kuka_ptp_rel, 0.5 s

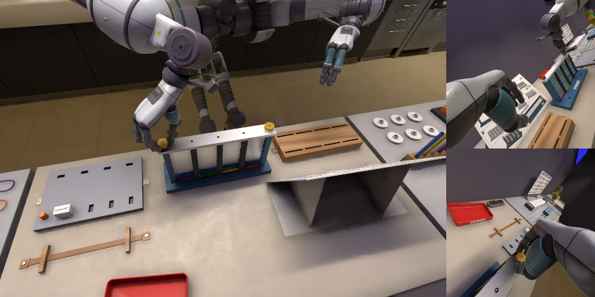R joints 6 132 33 107 90 -95 119, 703 -438 197, 1 -2 -100, 16 -99 2, 20, tips 21 36 153, 30 77 155, 6 77 155. L joints 145 67 -89 125 88 -39 21, 681 124 244, 32 -32 -89, -62 64 -45, 31, tips 21 -32 153, 30 -83 155, 6 -84 155. Torso joints 283. Camera 1136 -459 669, -57 27 -78, 40 91 2

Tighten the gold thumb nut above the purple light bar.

R: PTP_REL {A1 -6.52, A2 7.14, A3 -0.61, A4 -13.60, A5 18.80, A6 -12.46, A7 28.48}
R: GRIP(5.7)
R: SET_middle({middle_x -0.4, middle_y -0.5, middle_z -1.0})
L: PTP_REL {A1 0.02, A2 0.03, A3 0.00, A4 0.10, A5 -0.10, A6 -0.01, A7 0.11}
